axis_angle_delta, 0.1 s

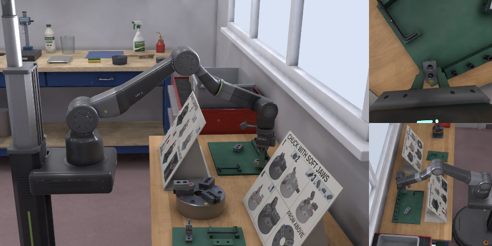R 764 16 43, 0 0 -100, 39 92 0, 30. Base. Camera 332 -1647 805, 6 94 -33, 100 -6 1

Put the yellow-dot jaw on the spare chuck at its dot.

position: -2.3 -3.0 2.0; rotation: 0.00 0.01 1.00 9.5; gripper: 0.0
base: 0.0 0.0 0.0
